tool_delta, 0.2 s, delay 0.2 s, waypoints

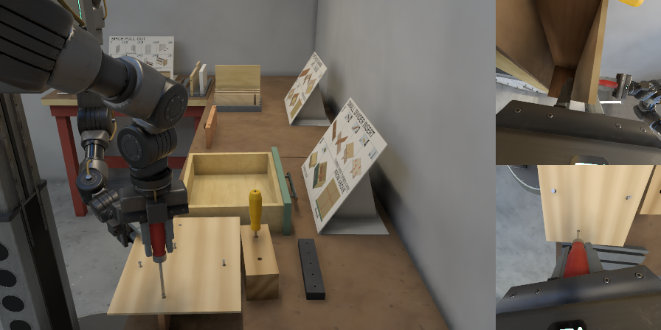R -164 458 628, -1 100 -1, 95 1 32, 27. L -246 580 828, 67 0 -75, 0 -100 0, 22. Base. Camera 1469, 0 42 91, 100 0 0

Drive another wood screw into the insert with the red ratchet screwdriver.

R501498508499502617473 L500498502500502500500 B500500500
